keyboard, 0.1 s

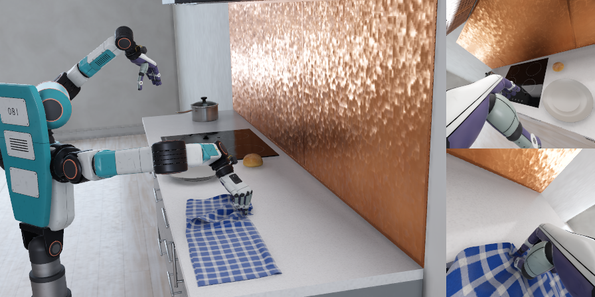R 33 691 1740, 0 100 1, 72 1 -69, 0, tips 16 42 120, 17 57 121, 7 33 70, -8 29 64, -17 31 57. L -310 301 2175, 0 100 0, -56 0 -83, 93, tips 15 10 122, 21 -103 119, 4 -105 123, -13 -106 119, -28 -102 98. Camera 1615, -1 26 97, 100 5 0

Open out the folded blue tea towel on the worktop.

R> d1 r7 w1
